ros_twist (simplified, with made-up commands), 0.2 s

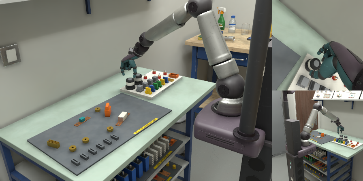R 638 -56 110, 0 0 -100, 100 3 0, 39, tips 15 9 124, 15 84 126, 6 43 74, -10 40 66, -22 39 60. Base. Camera -256 1037 654, 56 -72 -41, -80 -60 -4

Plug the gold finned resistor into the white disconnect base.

twist: {linear: {x: -0.029, y: 0.243, z: 0.001}, angular: {x: -0.01, y: 0.00, z: 0.06}}
gripper: {position: 0.039}
thumb: {thumb_x: 0.000, thumb_y: 0.000, thumb_z: 0.000}
index: {index_x: 0.000, index_y: 0.000, index_z: 0.000}
middle: {middle_x: 0.000, middle_y: 0.000, middle_z: 0.000}
ring: {ring_x: 0.000, ring_y: 0.000, ring_z: 0.000}
little: {little_x: 0.000, little_y: 0.000, little_z: 0.000}
cmd_vel: {linear: {x: 0.000, y: 0.000}, angular: {z: 0.00}}
